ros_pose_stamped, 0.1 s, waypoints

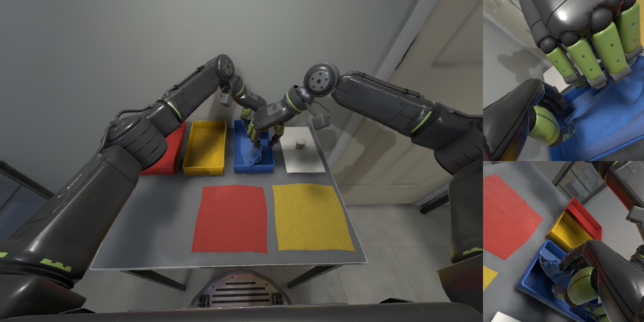R 487 -83 99, 10 0 -99, 0 100 0, 24, tips 15 27 124, 21 67 126, 4 66 125, -13 67 122, -28 69 109. L 599 -61 66, 4 0 -100, 0 100 0, 28, tips 15 -25 124, 21 -69 125, 4 -68 125, -12 -69 121, -28 -71 109. Base. Camera 100 -3 488, 63 -2 -77, -3 -100 0
right_pose: {position: {x: 0.4870, y: -0.0825, z: 0.0993}, orientation: {x: 0.001, y: 0.999, z: 0.001, w: 0.050}}
right_gripper: {position: 0.0241}
right_thumb: {thumb_x: 0.0152, thumb_y: 0.0273, thumb_z: 0.1244}
right_index: {index_x: 0.0209, index_y: 0.0668, index_z: 0.1258}
right_middle: {middle_x: 0.0042, middle_y: 0.0660, middle_z: 0.1253}
right_ring: {ring_x: -0.0127, ring_y: 0.0670, ring_z: 0.1216}
right_little: {little_x: -0.0281, little_y: 0.0687, little_z: 0.1092}
left_pose: {position: {x: 0.5990, y: -0.0614, z: 0.0656}, orientation: {x: 0.002, y: 1.000, z: 0.001, w: 0.018}}
left_gripper: {position: 0.0284}
left_thumb: {thumb_x: 0.0149, thumb_y: -0.0250, thumb_z: 0.1243}
left_index: {index_x: 0.0208, index_y: -0.0687, index_z: 0.1252}
left_middle: {middle_x: 0.0035, middle_y: -0.0681, middle_z: 0.1255}
left_ring: {ring_x: -0.0123, ring_y: -0.0689, ring_z: 0.1213}
left_little: {little_x: -0.0276, little_y: -0.0708, little_z: 0.1088}
base: {forward: 0.0000, left: 0.0000, turn_left: 0.000}

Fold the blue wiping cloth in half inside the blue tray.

right_pose: {position: {x: 0.4871, y: -0.0826, z: 0.0994}, orientation: {x: 0.002, y: 0.999, z: -0.001, w: 0.053}}
right_gripper: {position: 0.0250}
right_thumb: {thumb_x: 0.0152, thumb_y: 0.0270, thumb_z: 0.1250}
right_index: {index_x: 0.0208, index_y: 0.0675, index_z: 0.1259}
right_middle: {middle_x: 0.0042, middle_y: 0.0661, middle_z: 0.1253}
right_ring: {ring_x: -0.0126, ring_y: 0.0661, ring_z: 0.1220}
right_little: {little_x: -0.0280, little_y: 0.0688, little_z: 0.1091}
left_pose: {position: {x: 0.5992, y: -0.0613, z: 0.0659}, orientation: {x: 0.001, y: 1.000, z: 0.000, w: 0.023}}
left_gripper: {position: 0.0293}
left_thumb: {thumb_x: 0.0149, thumb_y: -0.0252, thumb_z: 0.1243}
left_index: {index_x: 0.0207, index_y: -0.0688, index_z: 0.1252}
left_middle: {middle_x: 0.0036, middle_y: -0.0676, middle_z: 0.1257}
left_ring: {ring_x: -0.0123, ring_y: -0.0690, ring_z: 0.1213}
left_little: {little_x: -0.0275, little_y: -0.0709, little_z: 0.1088}
base: {forward: 0.0002, left: 0.0004, turn_left: 0.000}
